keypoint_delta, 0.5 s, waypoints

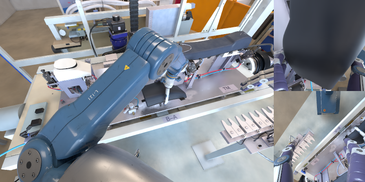R 426 294 218, 0 100 0, -87 0 49, 126, tips 0 -75 146, 12 74 147, -12 74 147. L 146 580 447, -21 98 -1, 17 3 -98, 126, tips 0 84 140, 12 -86 139, -12 -85 140. Camera 748, -1 78 62, 100 1 0

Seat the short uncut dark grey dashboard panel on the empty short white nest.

R500500499500500501500499501 L484376506495480472497515471t500474509i500524509m500521508
